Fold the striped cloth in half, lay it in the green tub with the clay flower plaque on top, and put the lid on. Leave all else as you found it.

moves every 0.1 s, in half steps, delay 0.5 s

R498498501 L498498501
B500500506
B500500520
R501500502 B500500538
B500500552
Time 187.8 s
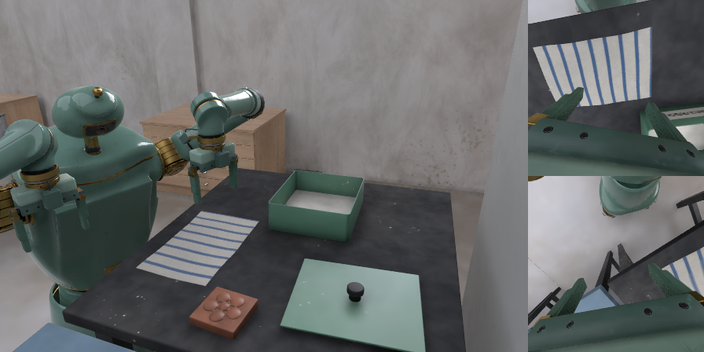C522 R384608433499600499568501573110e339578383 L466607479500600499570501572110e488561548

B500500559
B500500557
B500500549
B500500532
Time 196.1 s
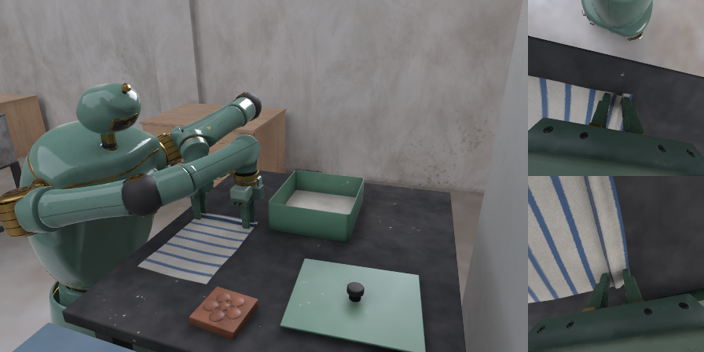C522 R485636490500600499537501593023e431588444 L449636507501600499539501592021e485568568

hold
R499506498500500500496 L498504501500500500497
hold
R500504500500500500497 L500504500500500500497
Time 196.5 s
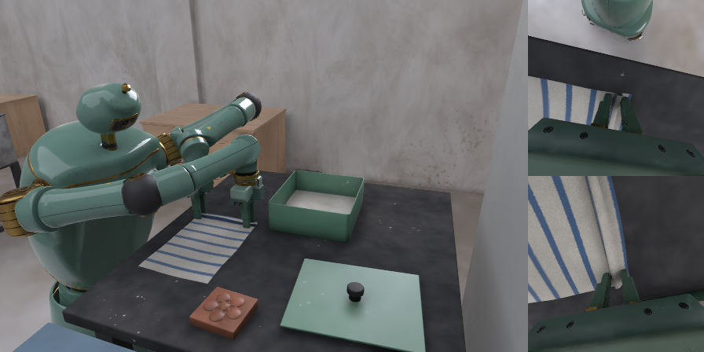C522 R485636490500600499537501593019e431588444 L449636507501600499539501592018e485568568

hold
R500506500498500501497 L500504500500500500497
hold
R500506500500500500497 L500504500500500500497
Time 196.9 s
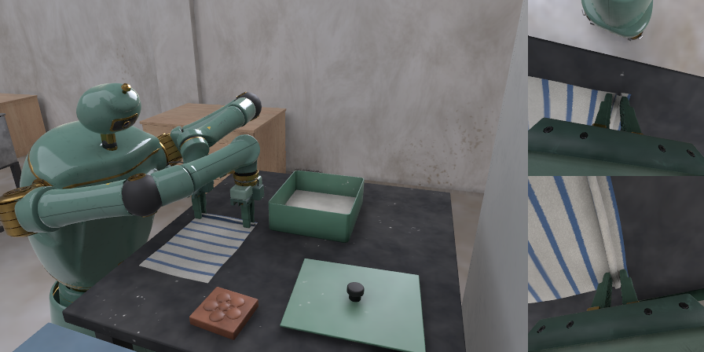C522 R485636490500600499537501593016e431588444 L449636507501600499539501592015e485568568

hold
R500504500
hold
hold
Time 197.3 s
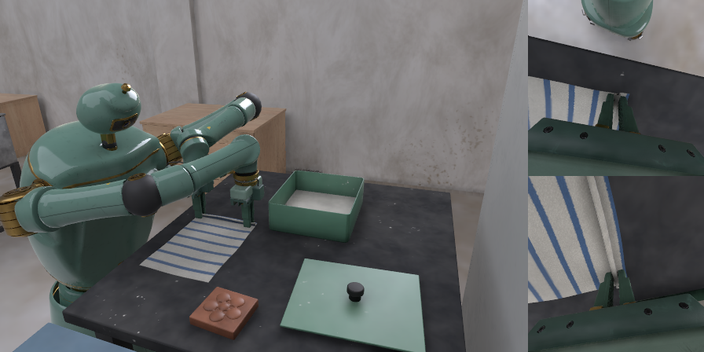C522 R485636490500600499537501593011e431588444 L449636507501600498539501592010e485568568

R499506498
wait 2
R500504500
hold
R500506500
hold
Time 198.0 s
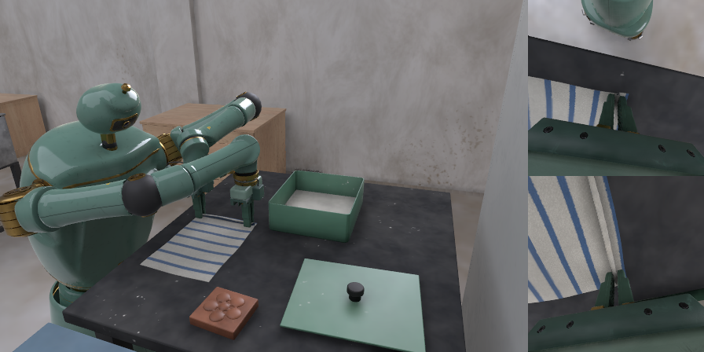C522 R485636490500600499537501593008e431588444 L449636507501600499539501592008e485568568

hold
hold
hold
L500506500
R500504500
L500504500
R500506500
hold
hold
hold
R500504500
hold
R500506500
hold
hold
hold
R500504500
hold
hold
R500506500
hold
hold
hold
hold
R500504500
hold
hold
R500506500
hold
hold
hold
hold
R500504500
hold
hold
R500506500
hold
hold
hold
R500504500
hold
R500506500
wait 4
R500504500
R499502498 L500502500
R499498498 L500498500501500502500
R499492498500500503500 L499494498
R499486498 L498488497500498500500
R496482498 L498482497
R495480496 L496478495
R495478494 L496476491
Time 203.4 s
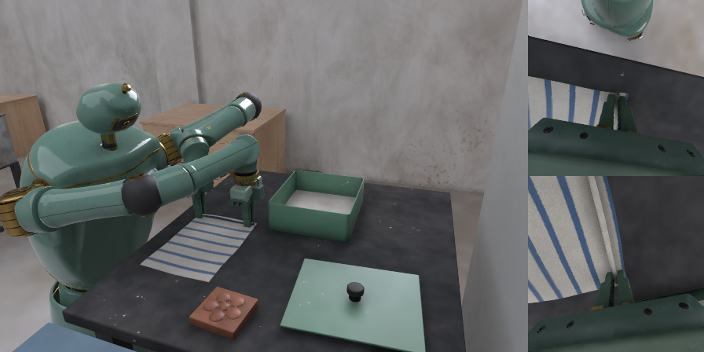C522 R485636490500600499537501593008e431588444 L449636507501600499539501592008e485568568

R495472489 L493474487
R493468483 L493472483
R489470478 L490470480
R488472477 L488472477
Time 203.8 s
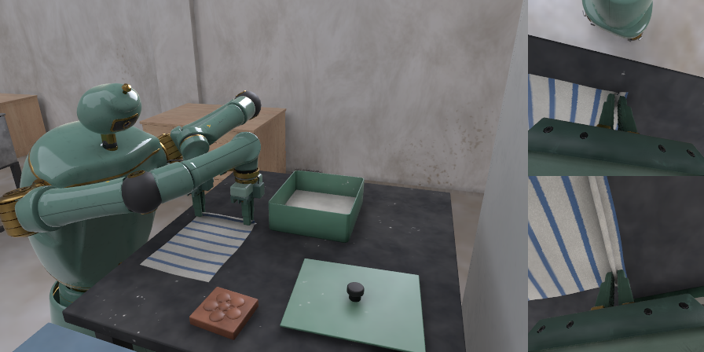C522 R485633490499600499537502593008e430585444 L449633506500600499538501592008e484566568

R490476475 L487476475
R489480474 L487480475
R487484472 L489484474
R486484471 L486484471
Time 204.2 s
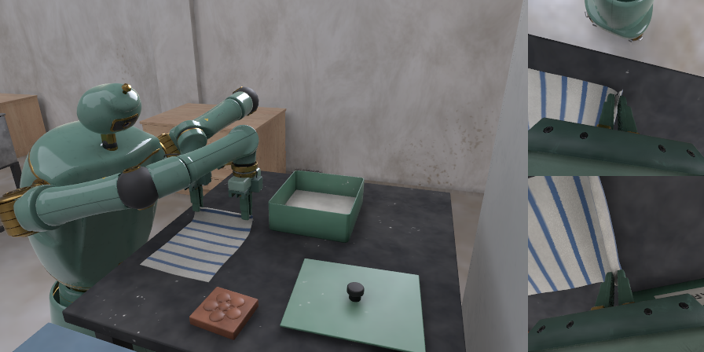C522 R484627487499600499537502593008e429581441 L448628503500600499538501592008e482561565

R485484469 L485486469
R484486467 L484486467
R483486466 L485486466
R484488464 L485488466
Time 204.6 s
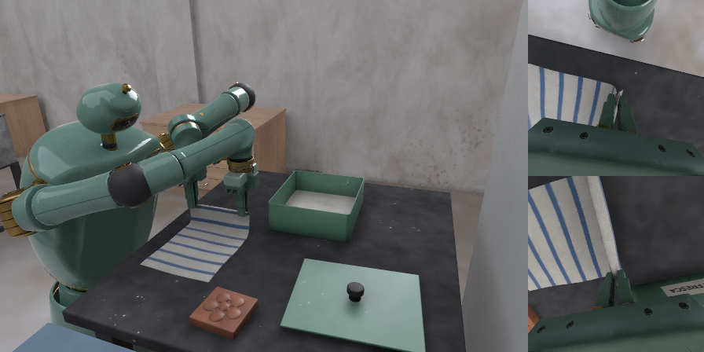C522 R481622481499600499537502593008e426578436 L445623498500600499538501592008e480558559

R484490464 L483490466
R484494464 L483492466
R484496467 L483496466
R485498469 L484498467e499512461
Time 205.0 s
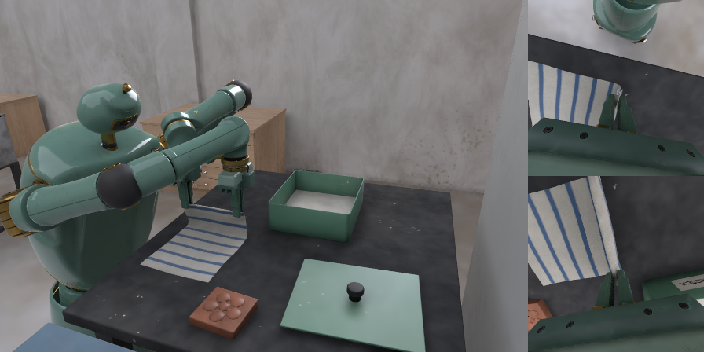C522 R478619474499600499537501593008e423576429 L442620491500600499538501592008e477555552

R484500467e486506471 L484502467e505524459
R484504467 L487506468
R484508467 L485510466
R484508467 L484508467
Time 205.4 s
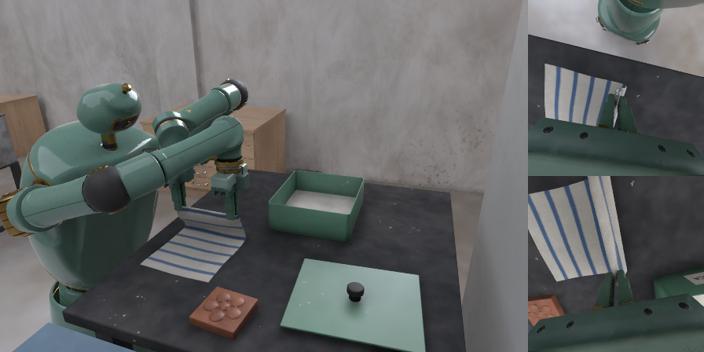C522 R475618467499600499537501593008e420575422 L439618483500600499538500592008e474554544

R482512468 L483512470
R485516469 L485516469
R487518468 L485516469
R486516471 L485516469
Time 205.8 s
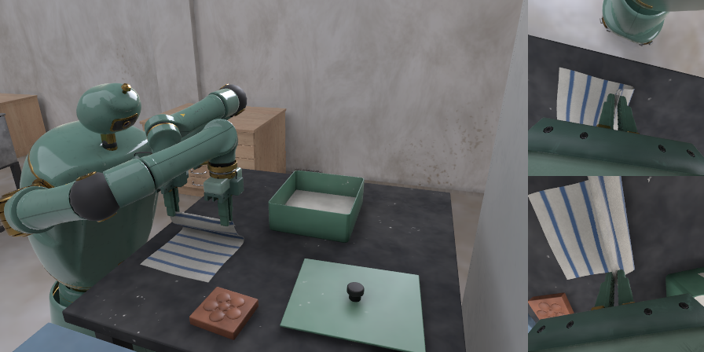C522 R472619459499600499537501593008e416577416 L436619476500600499538501592008e474557536

R486516473 L487518472
R487518475 L487518475
R490518475 L488518477498500501500
R489518478 L489520478
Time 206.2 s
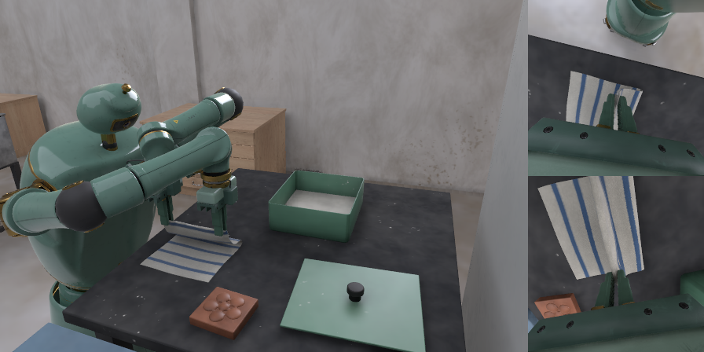C522 R469622452499600499537502593008e412579409 L433622468500600499538500592008e471558529

R490520483 L492520481
R491522484 L493520483
R493518487 L493518487
R495514489 L493516490
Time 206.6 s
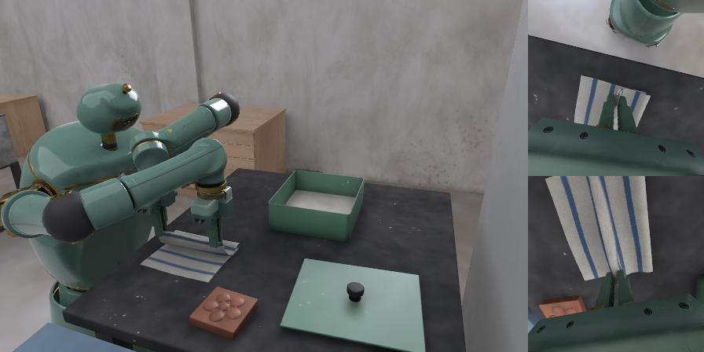C522 R467626447499600499537501593008e409581404 L431626463500600499538501592008e469561522

R497512492 L495512494
R496510495 L496508495
R498506497 L498506497
R498502497
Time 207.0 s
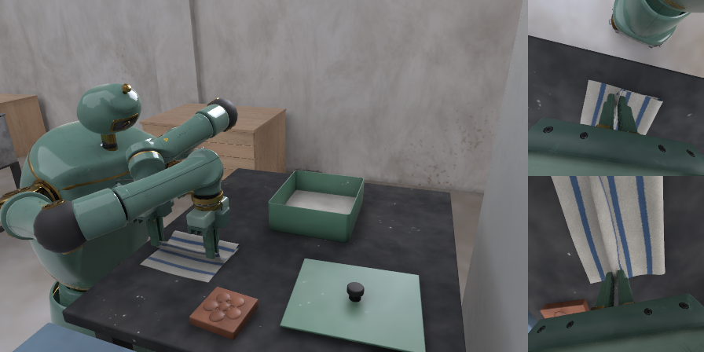C522 R465630443499600499537502593008e407584401 L429630459500600499538501592008e468564518

hold
hold
hold
R496498498500500500507 L496500495500500500507
